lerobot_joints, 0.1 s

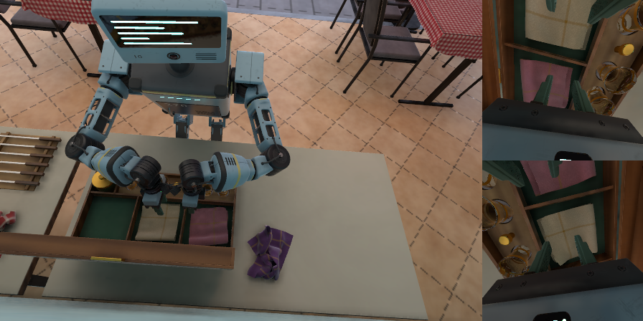R joints 102 17 -65 96 65 -103 -20, 539 -41 110, 19 7 -98, 98 0 19, 46. L joints 105 23 -68 99 72 -101 -20, 529 70 110, 13 -7 -99, -99 0 -13, 38. Torso joints 371. Base. Camera 851 212 1022, -50 3 -86, -5 100 6
{"right_j1.pos": 102.1, "right_j2.pos": 17.3, "right_j3.pos": -65.5, "right_j4.pos": 96.3, "right_j5.pos": 65.1, "right_j6.pos": -102.6, "right_j7.pos": -20.3, "right_grip.pos": 42, "left_j1.pos": 104.6, "left_j2.pos": 22.9, "left_j3.pos": -68.3, "left_j4.pos": 99.0, "left_j5.pos": 72.1, "left_j6.pos": -101.2, "left_j7.pos": -19.9, "left_grip.pos": 34, "t1.pos": 371.1, "forward.pos": 0.0, "left.pos": 0.0, "turn_left.pos": 0.0}

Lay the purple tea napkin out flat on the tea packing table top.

{"right_j1.pos": 102.1, "right_j2.pos": 17.2, "right_j3.pos": -65.5, "right_j4.pos": 96.2, "right_j5.pos": 65.1, "right_j6.pos": -102.6, "right_j7.pos": -20.3, "right_grip.pos": 42, "left_j1.pos": 104.6, "left_j2.pos": 22.9, "left_j3.pos": -68.3, "left_j4.pos": 98.9, "left_j5.pos": 72.1, "left_j6.pos": -101.1, "left_j7.pos": -20.0, "left_grip.pos": 34, "t1.pos": 371.1, "forward.pos": 0.1, "left.pos": 27.9, "turn_left.pos": 0.0}
